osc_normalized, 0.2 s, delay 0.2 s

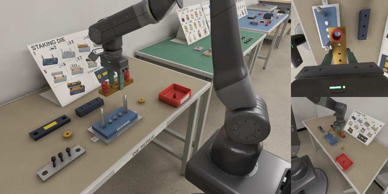R 532 113 147, -1 0 -100, 100 6 -1, 44. Base. Camera -36 546 544, 57 -61 -54, -73 -68 0

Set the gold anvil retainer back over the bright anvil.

[-0.112, 0.133, -0.009, 0.000, 0.000, 0.000, 0.39, 0.000, 0.000, 0.000]
